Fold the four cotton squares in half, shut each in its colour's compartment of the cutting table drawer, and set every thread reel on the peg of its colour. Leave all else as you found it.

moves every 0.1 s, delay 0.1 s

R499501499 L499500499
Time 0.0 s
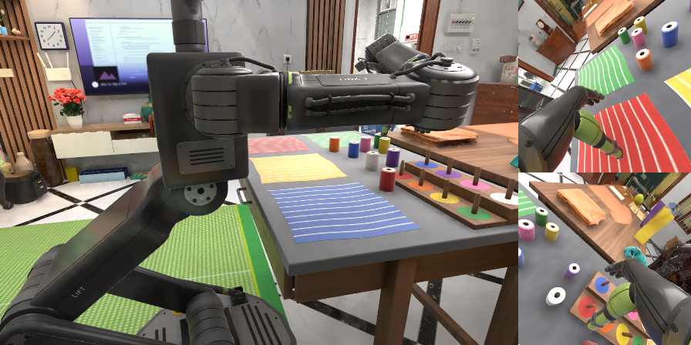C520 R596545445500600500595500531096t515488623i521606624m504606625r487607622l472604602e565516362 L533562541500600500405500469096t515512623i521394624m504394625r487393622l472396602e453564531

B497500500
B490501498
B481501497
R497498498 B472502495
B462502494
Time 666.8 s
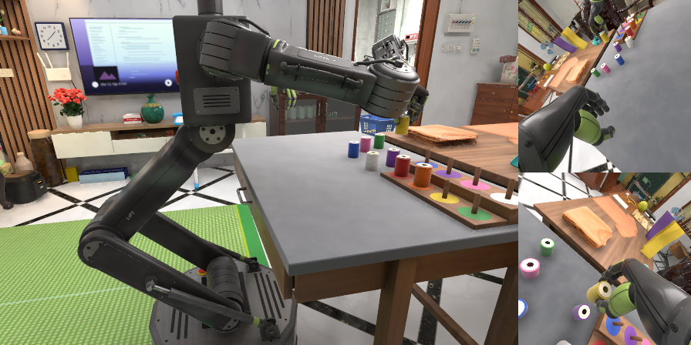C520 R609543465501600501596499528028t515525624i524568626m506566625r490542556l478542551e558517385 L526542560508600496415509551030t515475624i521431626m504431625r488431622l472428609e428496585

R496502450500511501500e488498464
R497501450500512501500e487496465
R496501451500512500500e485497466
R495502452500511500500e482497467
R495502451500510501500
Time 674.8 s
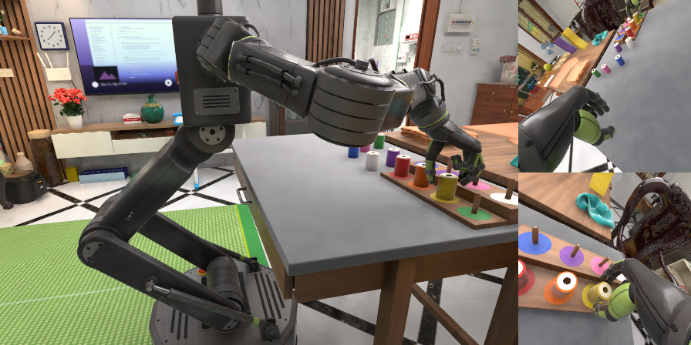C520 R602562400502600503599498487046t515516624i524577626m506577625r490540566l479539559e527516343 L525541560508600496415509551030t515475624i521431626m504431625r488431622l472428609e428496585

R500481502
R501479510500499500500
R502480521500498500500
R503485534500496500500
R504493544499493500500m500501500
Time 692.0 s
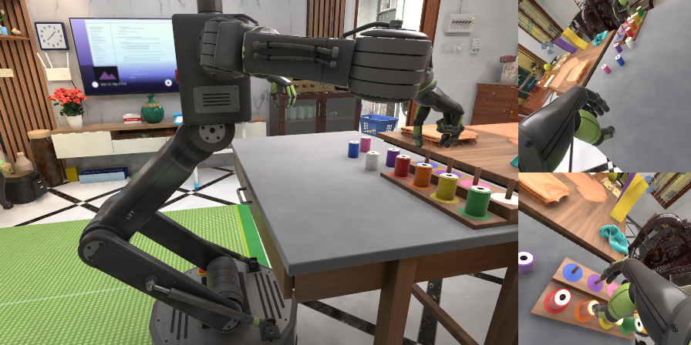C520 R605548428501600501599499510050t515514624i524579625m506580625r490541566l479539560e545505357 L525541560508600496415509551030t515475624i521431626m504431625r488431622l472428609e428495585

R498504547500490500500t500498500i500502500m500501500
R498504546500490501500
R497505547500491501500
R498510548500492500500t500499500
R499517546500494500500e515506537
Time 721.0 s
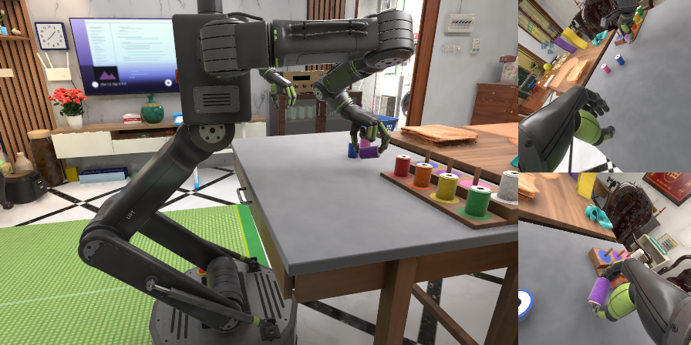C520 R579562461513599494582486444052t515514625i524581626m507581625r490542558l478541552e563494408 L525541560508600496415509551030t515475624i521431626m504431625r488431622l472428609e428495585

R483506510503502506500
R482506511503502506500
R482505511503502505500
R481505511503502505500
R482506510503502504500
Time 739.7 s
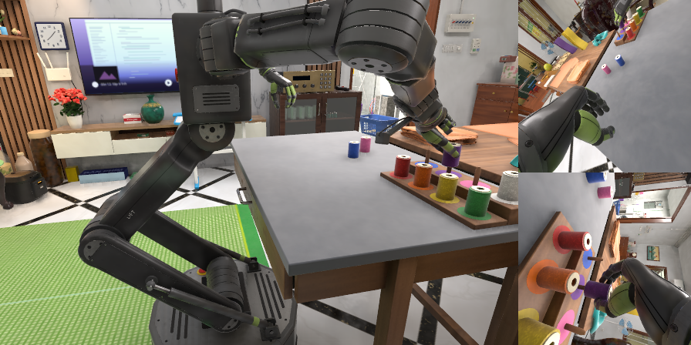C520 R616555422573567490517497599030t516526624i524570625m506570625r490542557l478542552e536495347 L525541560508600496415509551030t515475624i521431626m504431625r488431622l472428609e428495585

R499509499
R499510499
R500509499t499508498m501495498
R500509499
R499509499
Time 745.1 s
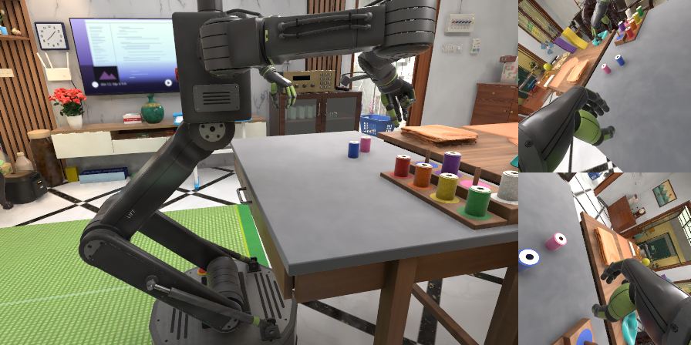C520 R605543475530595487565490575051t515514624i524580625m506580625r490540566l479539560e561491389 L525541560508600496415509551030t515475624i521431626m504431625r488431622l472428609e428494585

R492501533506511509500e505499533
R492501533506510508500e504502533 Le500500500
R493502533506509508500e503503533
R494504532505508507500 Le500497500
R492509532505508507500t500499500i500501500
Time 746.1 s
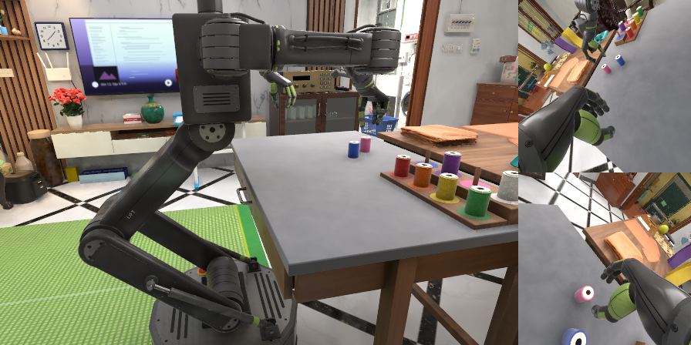C520 R597555508501600499586500551054t515512624i524581625m506581625r490540566l479539560e562500420 L525541560508600496415509551030t515475624i521431626m504431625r488431622l472428609e428494585

R500529500
R500526499500500500500
R501517500
R501514499
R500510499
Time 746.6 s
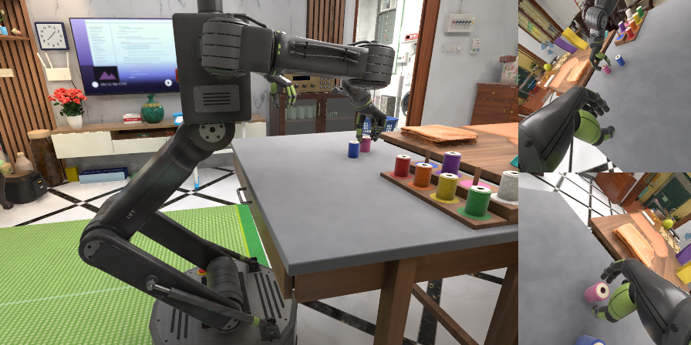C520 R597568509500600500586500550054t515512624i524581625m506581625r490540566l479539560e561507421 L526541560508600496415509551030t515475624i521431626m504431625r488431622l472428609e428495585

hold
R499502499
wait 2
R500500499
hold
R500499499
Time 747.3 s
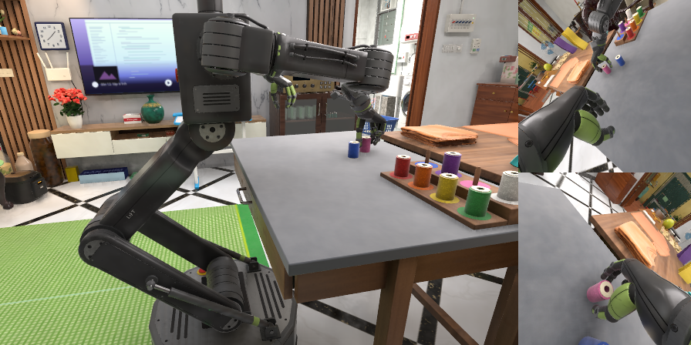C520 R597569509500600500586500550054t515512624i524581625m506581625r490540566l479539560e561508421 L526541560508600496415509551030t515475624i521431626m504431625r488431622l472428609e428495585

R500498499
R499498499
hold
hold
R499500500t500503500i500497500m500497500
R497500500t500505500i500498501m500498500r500500499l500500499
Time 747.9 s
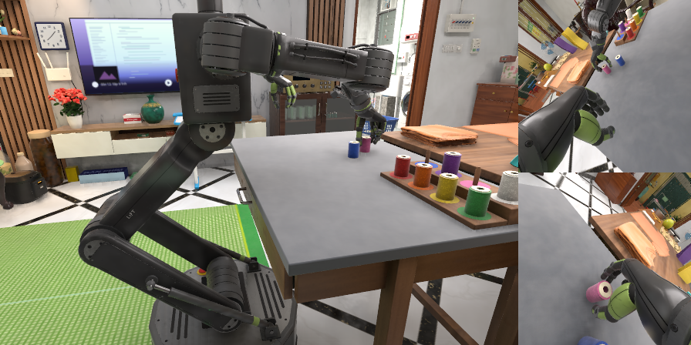C520 R597569509500600500586500550054t515512624i524581625m506581625r490540566l479539560e561507421 L525541560508600496415509551030t515475624i521431626m504431625r488431622l472428609e428495585

Ri500495500m500496500r500499500l500499500
R499501499t500501500i500499500m500499500r500499500
Rt500504500i500497500m500497500r500500499l501500500
Rt500502500i500498500m500497500r500501500
Rt500504500m500498500
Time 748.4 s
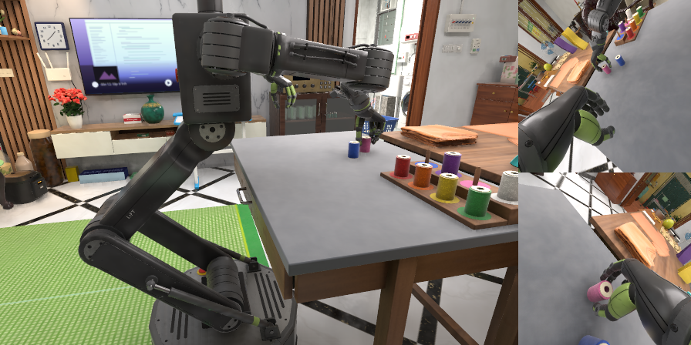C520 R597569509500600500586500550043t515518624i524576625m506576625r490540565l479539559e561507421 L526541560508600496415509551030t515475624i521431626m504431625r488431622l472428609e428495585

Rt500499500i500499500r500500501
Rt500504500i500498500m500498500r500500499
Rt500499500i500500501m501500500r500499500
Rt500505500i500498500m500498500r500500499
Rt500500499i500499500m501500500r500500501
Rt500505499i500497499m500498499r500500499
Rt500504500i500495500m500496500r500500501
Rt500503500i500495500m500495500
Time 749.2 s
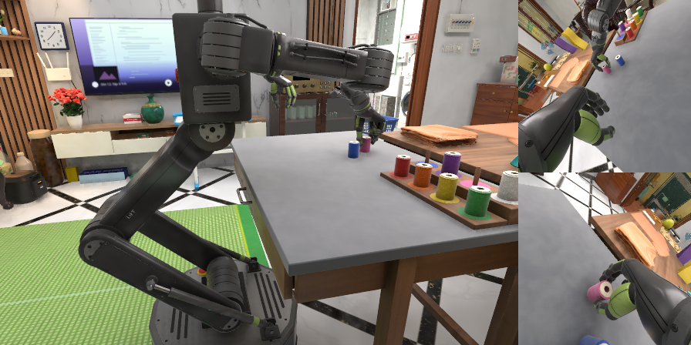C520 R597569509500600500586500550034t515523624i524572625m507572625r490540566l479539559e561507421 L526541560508600496415509551030t515475624i521431626m504431625r488431622l472428609e428495585

Rt500498501i500496501
Ri500500499m500496500
Rt500501500i500498500m499500500
Rt500507499i500497499m500498499r500500498l500500499
Rt500509498i499496499m500498499r500500497l500500497
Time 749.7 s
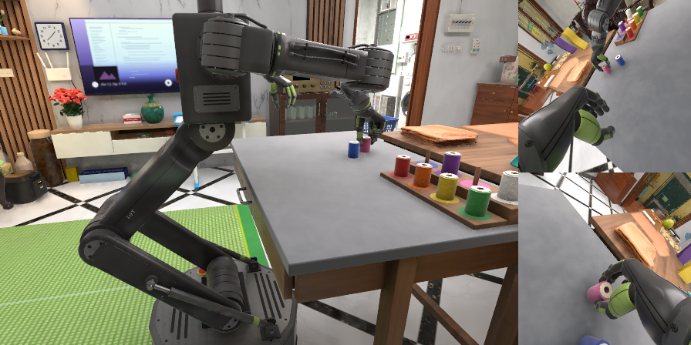C520 R597569509500600500586500550032t515523624i524569626m506569625r490540566l479539559e561507421 L526541560508600496415509551030t515475624i521431626m504431625r488431622l472428609e428495585

Rt500506499m500498499
Rt501506499i499496499m500497499r500500497
Rr500500497l500500498
R499496499l500500498
R499492500r500500497l500500498
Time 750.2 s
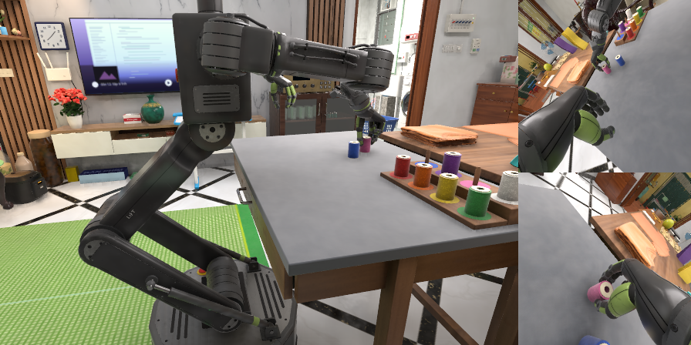C520 R596568509500600500586500550030t515524624i524569625m506568625r490540561l479539555e561507421 L526541560508600496415509551030t515475624i521431626m504431625r488431622l472428609e428495585

R500488499l500501498
R500485498t500507499i500495500r500501498
R500480498r500501498e502485499
R498475500i500495499l500501499e502482501
R499469498500500501500t501507499r500501498e502480500
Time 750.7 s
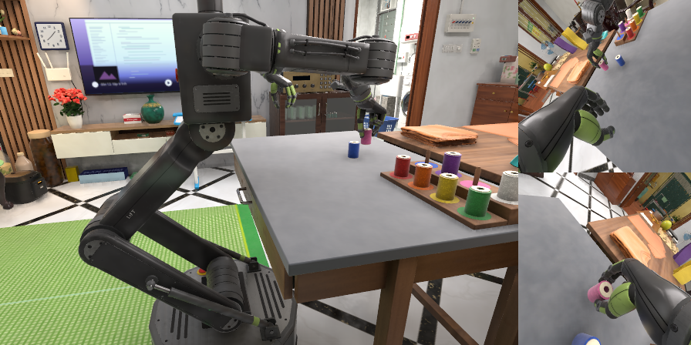C520 R596558509501600500586499550030t515524624i524568626m506568625r490541558l479541553e562501420 L526541560508600496415509551030t515475624i521431626m504431625r488431622l472428609e428495585

R501465495500501501500l500501499
R503466488500502500500
R504474479500503500500t502508498i499496499m500497499r499501499l500500499
R506482471500503500500l500500499
R508490465500504500500
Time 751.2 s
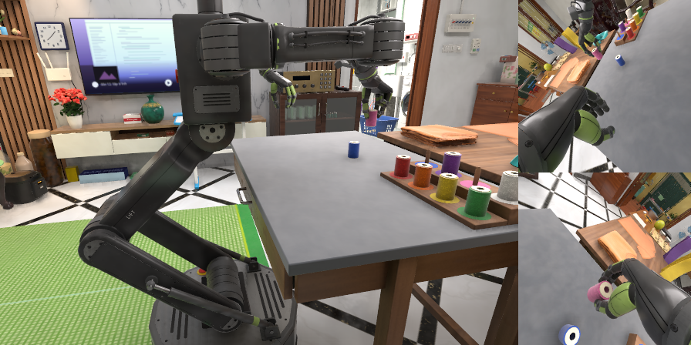C520 R598542500500600500588500547030t515524624i524568625m506568625r490542557l478541552e563493412 L525541560508600496415509551030t515475624i521431626m504431625r488431622l472428609e428495585

R508495461500505500500i499495499r500501499e500493468
R508498460500505500500e499494468 Le499499500
R508500463500505501500e498497471
R509501465500506500500
R508502465499506500500
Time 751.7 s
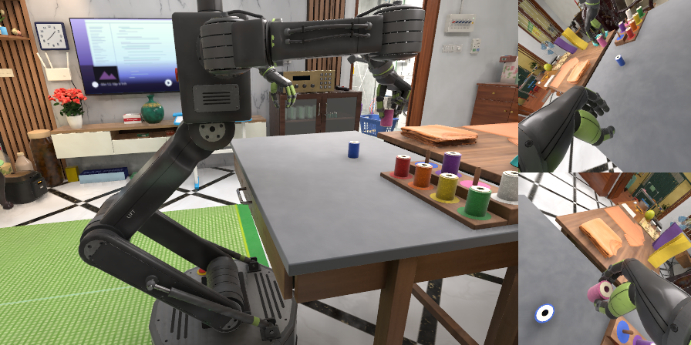C520 R603540480500600501593499538030t516524624i524569625m506568625r490543556l478541551e562492395 L525541560508600496415509551030t515475624i521431626m504431625r488431622l472428609e428494585

R508501463499506501500
R509500462500507500500
R508501461500507500500e492497472
R508501461500507500500e491496473
R509500462500507500500e491498476
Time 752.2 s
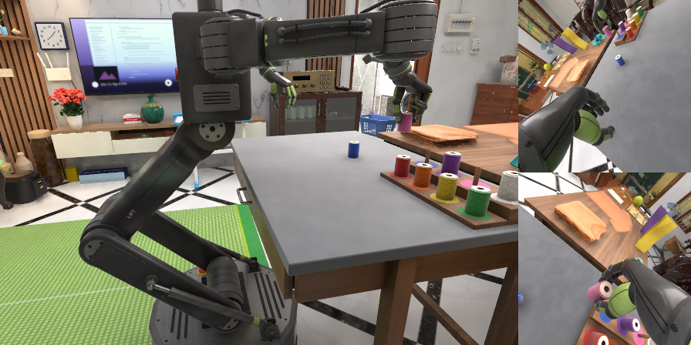C520 R608541459500600500597500525030t516524624i524569625m506568625r490543556l478541551e559491379 L526541560508600496415509551030t515475624i521431626m504431625r488431622l472428609e428495585

R509500463500507500500e490499476
R510499462500507500500e490498478
R509500462500506500500
R509501462500506500500
R509502463500506500500
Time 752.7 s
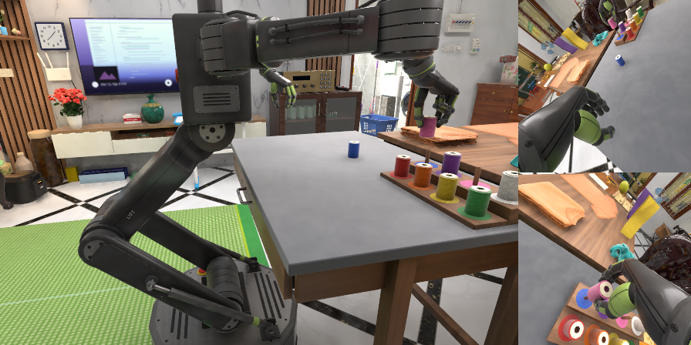C520 R613540438500600500599500513030t516524624i524569625m506568625r490543556l478541551e552492367 L526541560508600496415509551030t515475624i521431626m504431625r488431622l472428609e428495585

R510502464499506500500
R509501464499505500500
R507503462500504500500e486497481
R506503462500504500500
R507504462500503500500
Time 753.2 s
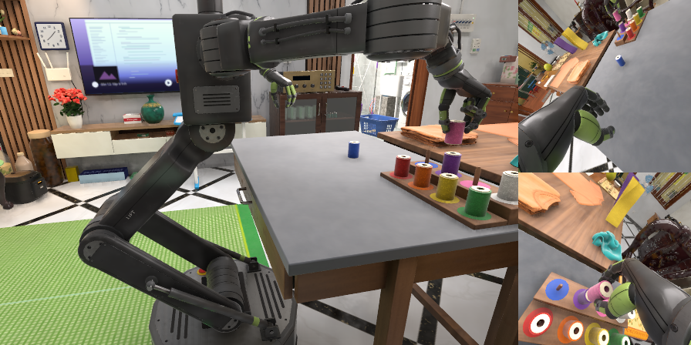C520 R618540418500600500600500503030t516524624i524569625m506568625r490543556l478541551e545492357 L525540560508600496415509551030t515475624i521431626m504431625r488431622l472428609e428495585

R507508465500502500500
R507512469500502500500
R506515478
R503516485
R501514493t500508499m500497500
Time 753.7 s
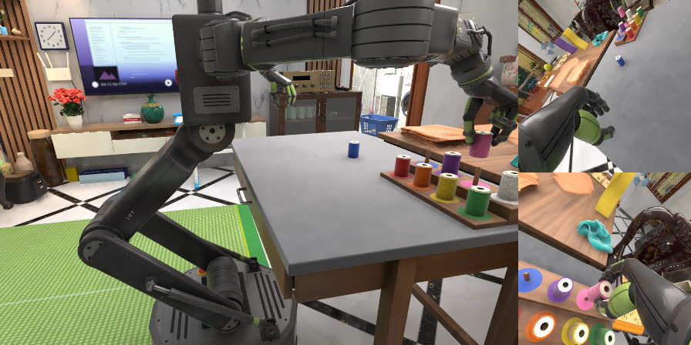C520 R621545403500600500600500501030t516524624i524569625m506568625r490543556l478541551e540495351 L525540560508600496415509551030t515475624i521431626m504431625r488431622l472428609e428495585

R500510498
R499506500
hold
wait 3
R500504500
R500505500
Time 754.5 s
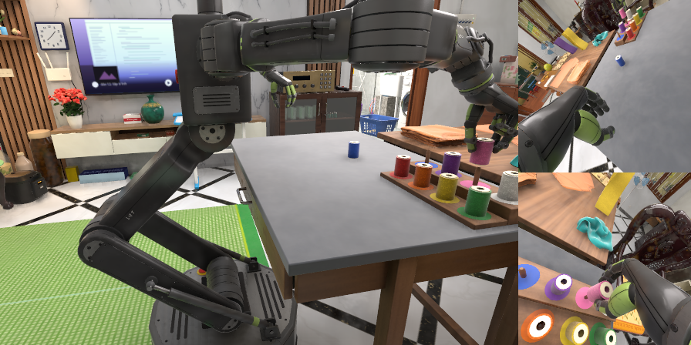C520 R621547403500600500600500501030t515524624i524568625m506568625r490543556l478541551e540495351 L525540560508600496415509551030t515475624i521431626m504431625r488431622l472428609e428495585

R500506501
hold
R499504500
hold
hold
R500503499
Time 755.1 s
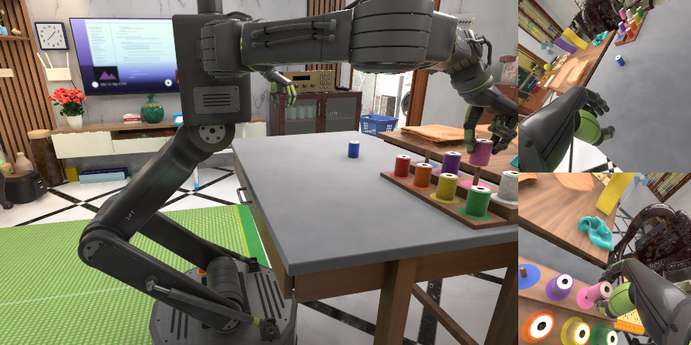C520 R621547403500600500600500501030t515524624i524568625m506568625r490543556l478541551e540496351 L525540560508600496415509551030t515475624i521431626m504431625r488431622l472428609e428495585

R500503498499500499500
R500504497
R500506498
R500508499
R500509500
R500509500
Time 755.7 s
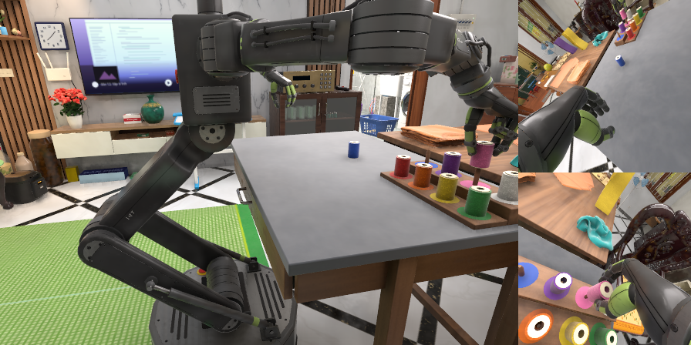C520 R621549403501600499600499501030t515524624i524568625m506568625r490543556l478541551e540496350 L525540560508600496415509551030t515475624i521431626m504431625r488431622l472428609e428495585

R500508499
R500508499
R500509500
R500509500
R500509500
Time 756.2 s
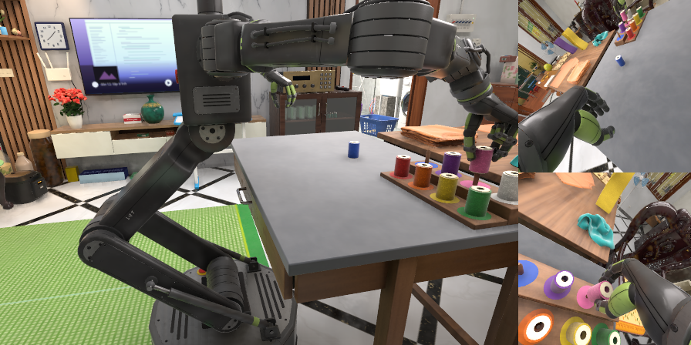C520 R621552403501600499600499501030t515524624i524568625m506568625r490543556l478541551e540498351 L525540560508600496415509551030t515475624i521431626m504431625r488431622l472428609e428495585

R500508500
R500508500e501498501
R499509500
R500509500
R500510499
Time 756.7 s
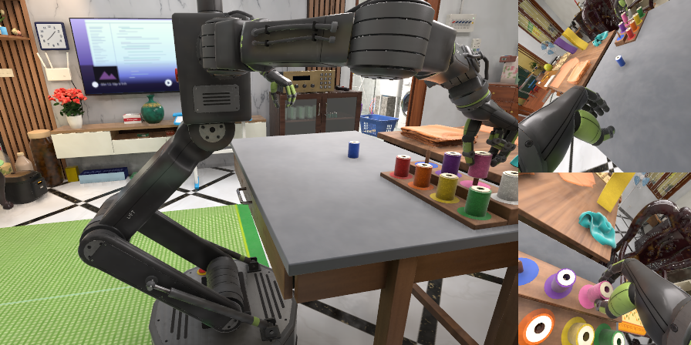C520 R621555403501600499600499501030t515524624i524568625m506568625r490543556l478541551e540498351 L526540560508600496415509551030t515475624i521431626m504431625r488431622l472428609e428495585

R500509499
R499509500
R500508500
R500508500
R500507500
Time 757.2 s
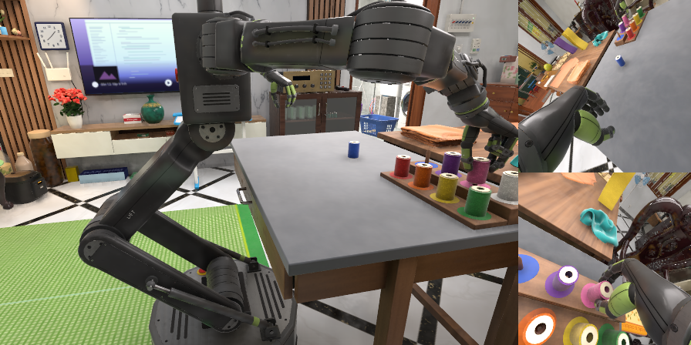C520 R621558403501600499600499501030t515524624i524568625m506568625r490543556l478541551e541499351 L525540560508600496415509551030t515475624i521431626m504431625r488431622l472428609e428495585

R500506500
R500506499
R500507499
hold
hold
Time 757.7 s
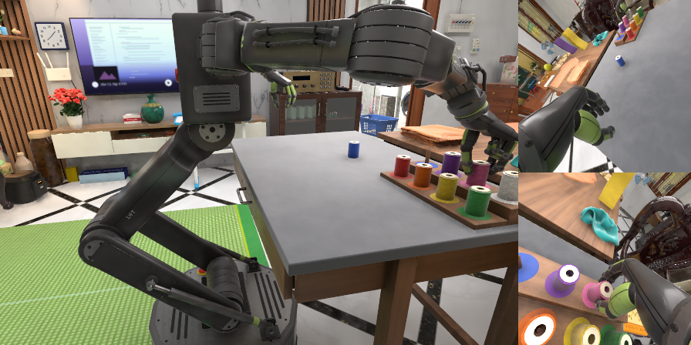C520 R622560403501600499600499501030t515524624i524568625m506568625r490543556l478541551e541500351 L525540560508600496415509551030t515475624i521431626m504431625r488431622l472428609e428495585

Rt502506499i499496499
Rt501502500i500498500m500499500
Rt500499500i500501500m500501500
Rt500498500i500502500m500502500
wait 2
Rt500496500i500504500m500505500r500500501
Rt500497500i500504500r500498504l500499504
Rr500499504l500499503
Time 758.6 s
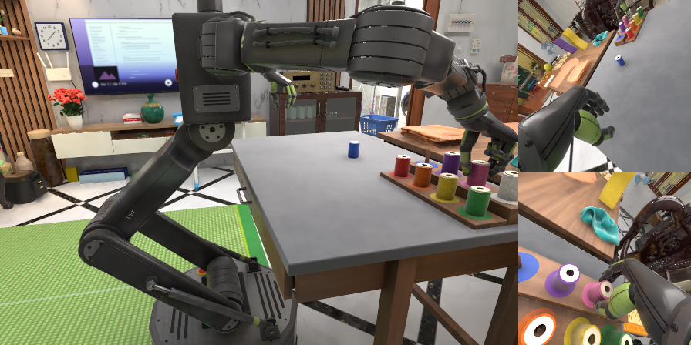C520 R622560403501600499600499501039t515520625i524573625m506573625r490542557l478541552e541500351 L525540560508600496415509551030t515475624i521431626m504431625r488431622l472428609e428495585

Rr500498507l501498506
Rt500497500i500503500m500503500
Rr500499505l500500503
Rr500500502l500500502
Rr500500502
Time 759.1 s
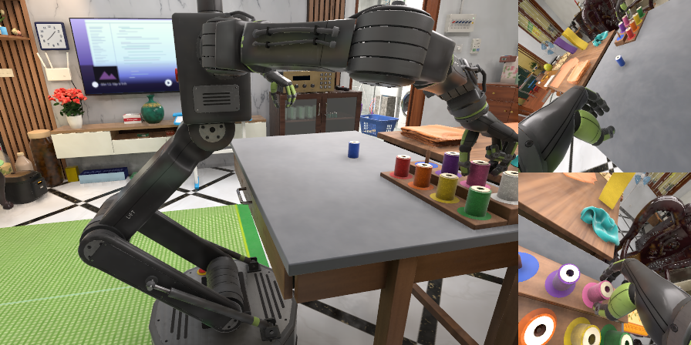C520 R622560403501600499600499501046t515516624i524577625m507577625r490540566l478539559e541500351 L525540560508600496415509551030t515475624i521431626m504431625r488431622l472428609e428495585

Rl501499502
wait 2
R500498500
R500491500
R499485500
R498481501
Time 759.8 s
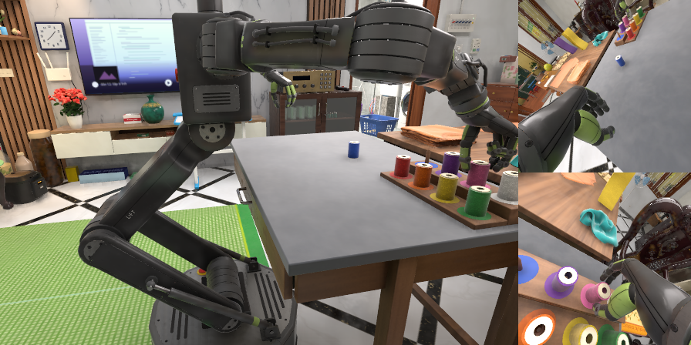C520 R621555403501600499600499501046t515516624i524577625m507577625r490540566l479539560e540498351 L525540560508600496415509551030t515475624i521431626m504431625r488431622l472428609e428495585

R495479510
R490480521500499500500i500501500
R485487533500497500500e509491509
R481496542500496500500t500499500m500501500e512494513 Le500501500
R479502546500495500500e514498516
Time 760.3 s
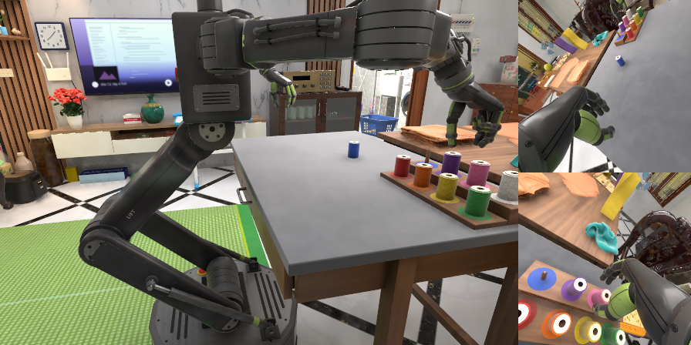C520 R615545417501600499600499505047t515516624i524578625m507578625r490540566l479539560e544494354 L525540560508600496415509551030t515475624i521431626m504431625r488431622l472428609e428494585

R478505545500494501500i500501500e515500518
R479503544500493500500t500499500e515499520
R480502543500493500500t500499500m500501500e515499521
R480502543500492501500e515499524
R480504544500492501500t500499500i500501500m500501500e515500525
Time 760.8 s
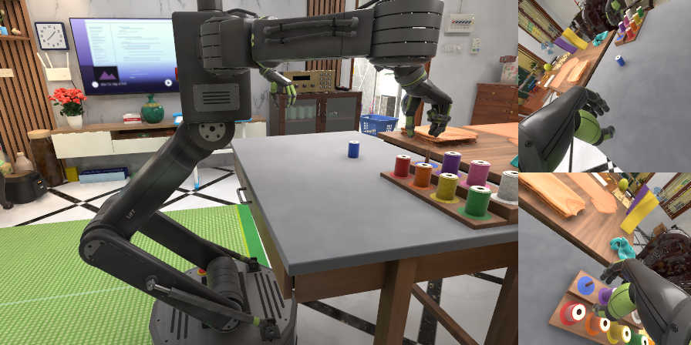C520 R604545442501600499598499518049t515515624i524579625m507579625r490540566l479539560e552494365 L525540560508600496415509551030t515475624i521431626m504431625r488431622l472428609e428495585

R479505545501492500500m500501500e515501528
R480504545501492500500t500498500i500502500m500501500e514500529
R481504543500492500500
R481504543500492500500m500501500
R481500543501493500500
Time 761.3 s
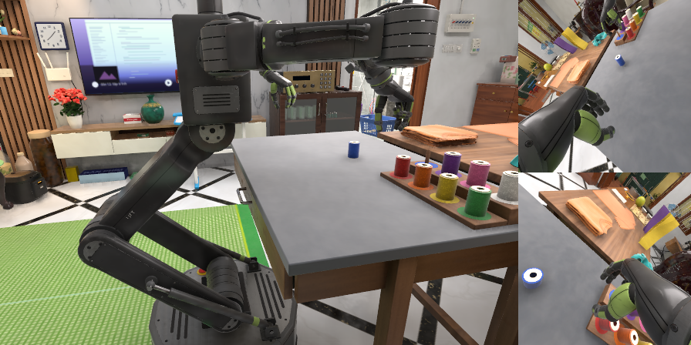C520 R593546467501600499595499533052t515513625i524580625m507580625r490540566l479539560e560495382 L525541560508600496415509551030t515475624i521431626m504431625r488431622l472428609e428496585

R479501543501494501500m500501500e510498536
R479507542500494500500e508500538
R480515540500495500500e506505538
R484528531501497500500 Le500502500
R490535522501498500500
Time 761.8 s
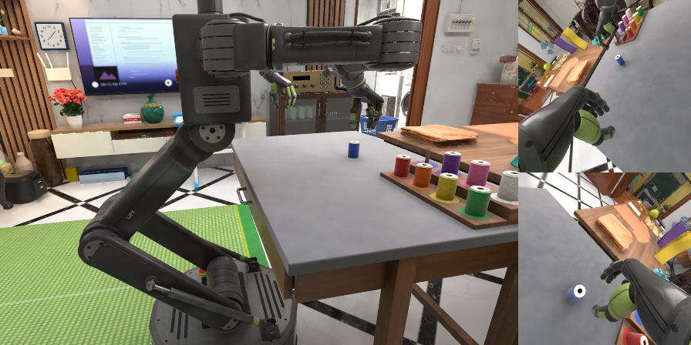C520 R582553489500600499591500542053t515513625i524580625m507581625r490540566l479539560e563498402 L525541560508600496415509551030t515475624i521431626m504431625r488431622l472428609e428496585

R496536511
R499532502
R500524499
R499518499
R498512499
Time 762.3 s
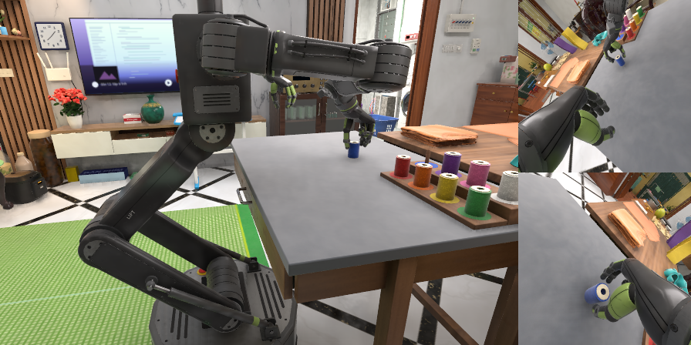C520 R581568492500600499591500542053t515513625i524580625m507581625r490540566l479539560e563507406 L525541560508600496415509551030t515475624i521431626m504431625r488431622l472428609e428495585

R499508499
R500505499
hold
hold
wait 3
R500499498
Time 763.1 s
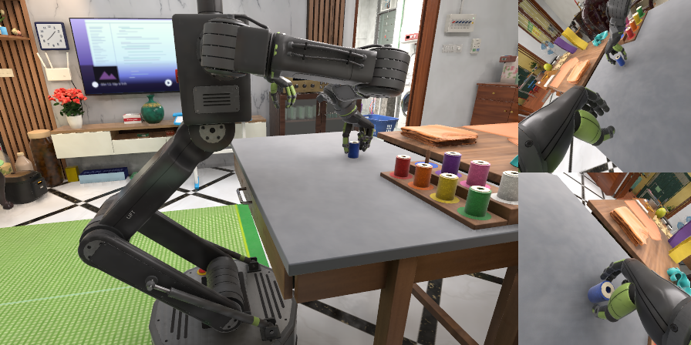C520 R581570492500600499591500542053t515513625i524580625m507581625r490540566l479539560e562509406 L525541560508600496415509551030t515475624i521431626m504431625r488431622l472428609e428495585

R500498498
hold
hold
Rt500501500i500499500m500499500
R498501499t501503500i499498500m500498500
R497500499501499500500t501507499i499496499m500496499r500500497l500500498
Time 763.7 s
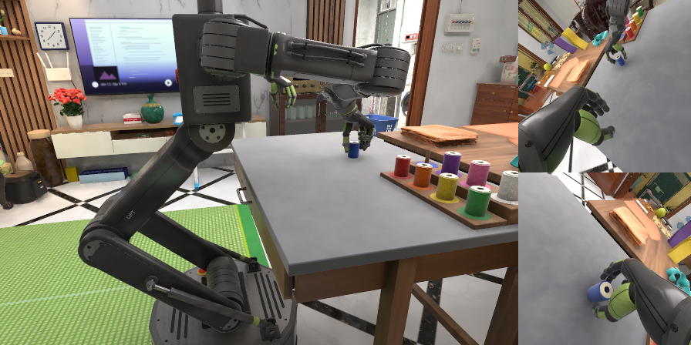C520 R581569492500600499591500542051t515514625i524580625m507580625r490540566l479539560e562508405 L525541560508600496415509551030t515475624i521431626m504431625r488431622l472428609e428495585

Rt500505500i500495500m500495500r500500499l500501500
Rt500504500i500498500m500498500l500500499
Rt500501500i500498500m500498500r500500502l500500501
Rt500503500m500498500r500500501
Rt500502500i500496500m500496500
Rt500503500i500499500m500498500
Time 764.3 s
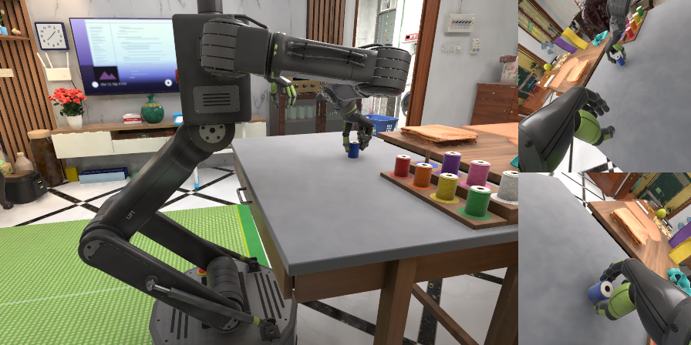C520 R581569492500600500590500543039t515521624i523575625m507574625r490540566l479539560e562508405 L525541560508600496415509551030t515475624i521431626m504431625r488431622l472428609e428495585

Rt500501500i500498500m500498500
Rt500503500m500498500
Rt500503500i500496500m500495500
Rt500504500m500495500
Rt500499500i500496500m500495500
Ri500496500m500495500
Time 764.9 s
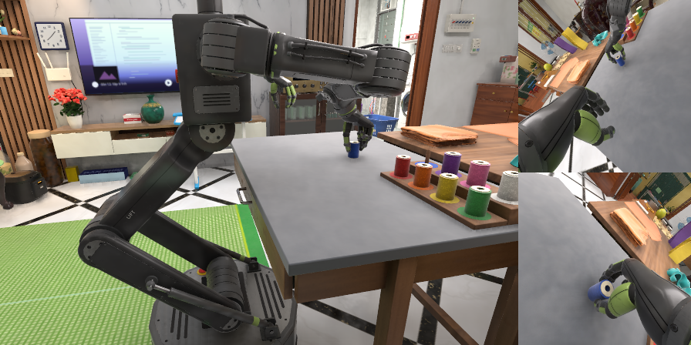C520 R581569492500600500590500543031t515523624i524570625m507569625r490540566l479539560e562508405 L525541560508600496415509551030t515475624i521431626m504431625r488431622l472428609e428495585

Rt500504499i500499500m500499499
Rt500510498i500499500m500499499r500500497l500500498
Rt501512498l501500497
Ri500497499m500497499r500500497
Rt501508499m499495499r500500497l501501497
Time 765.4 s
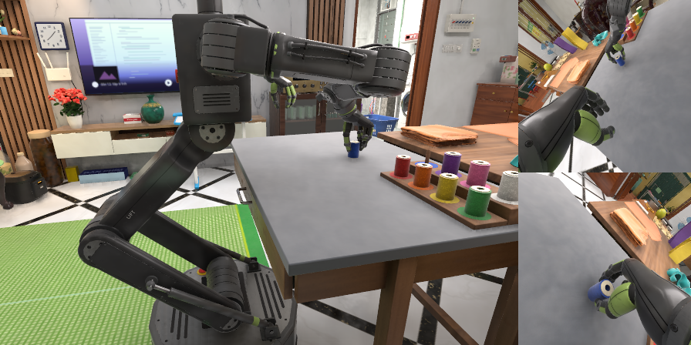C520 R581569492500600500590500543029t515526624i524570625m507569625r490540563l479539557e562508405 L525541560508600496415509551030t515475624i521431626m504431625r488431622l472428609e428495585

Ri499495499r500500497
Rl500500498
Rr500500497l500500498
hold
R499498500t500508498i500497499r500501497l500501498
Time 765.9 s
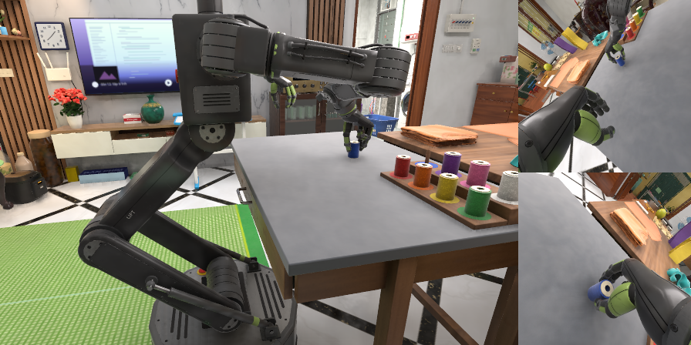C520 R581569492500600500590500543029t516525624i523570625m506568625r490540559l479540554e562508405 L525541560508600496415509551030t515475624i521431626m504431625r488431622l472428609e428495585

R499494500
R500489500e501489501
R500485499r500501499l500501498e502486500 Le500500501
R500481499
R499477498
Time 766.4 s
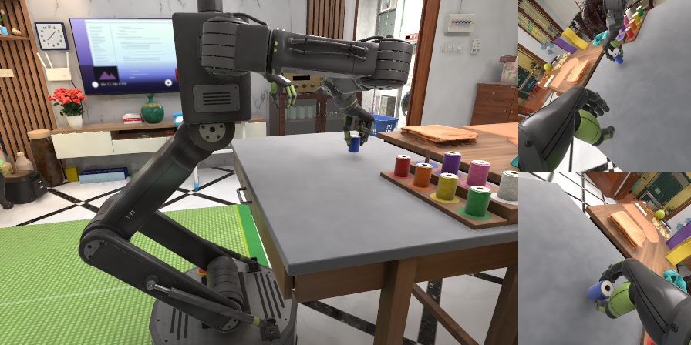C520 R581563492500600500590500543029t515525624i524570625m506568625r490541557l478541551e563504405 L525541560508600496415509551030t515475624i521431626m504431625r488431622l472428609e428495585

R503469496500502500500r499501499
R506467491500503500500
R511471483500503500500
R515479475500504500500e499483480
R519487470500505500500 Le500500500
